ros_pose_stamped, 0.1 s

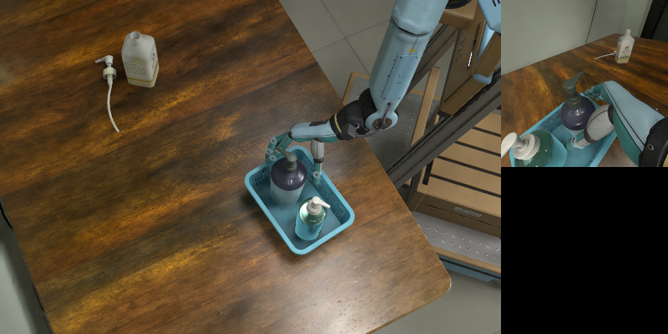R 428 468 123, 11 65 -76, 99 -17 0, 96, tips 15 -11 123, 21 101 126, 4 106 125, -13 106 122, -28 104 102. Camera 350 1121 1591, 10 -39 -91, -95 -32 3
pose: {position: {x: 0.4279, y: 0.4685, z: 0.1227}, orientation: {x: -0.717, y: -0.603, z: -0.268, w: 0.225}}
gripper: {position: 0.0960}
thumb: {thumb_x: 0.0150, thumb_y: -0.0111, thumb_z: 0.1230}
index: {index_x: 0.0206, index_y: 0.1012, index_z: 0.1256}
middle: {middle_x: 0.0040, middle_y: 0.1057, middle_z: 0.1253}
ring: {ring_x: -0.0128, ring_y: 0.1064, ring_z: 0.1220}
little: {little_x: -0.0280, little_y: 0.1040, little_z: 0.1025}

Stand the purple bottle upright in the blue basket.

pose: {position: {x: 0.4239, y: 0.4448, z: 0.1621}, orientation: {x: -0.717, y: -0.603, z: -0.268, w: 0.225}}
thumb: {thumb_x: 0.0151, thumb_y: -0.0113, thumb_z: 0.1229}
index: {index_x: 0.0207, index_y: 0.1054, index_z: 0.1239}
middle: {middle_x: 0.0041, middle_y: 0.1059, middle_z: 0.1246}
ring: {ring_x: -0.0127, ring_y: 0.1063, ring_z: 0.1220}
little: {little_x: -0.0279, little_y: 0.1043, little_z: 0.1025}
